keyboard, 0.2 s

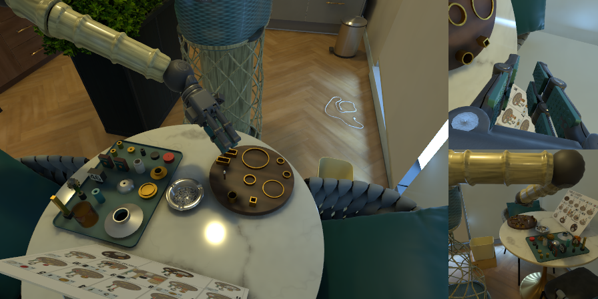R -2 480 486, 58 44 -69, 22 -90 -39, 22. Camera 1431, -2 72 69, 100 3 0

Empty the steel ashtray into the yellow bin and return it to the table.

> a22 f19 w1 i1 e6
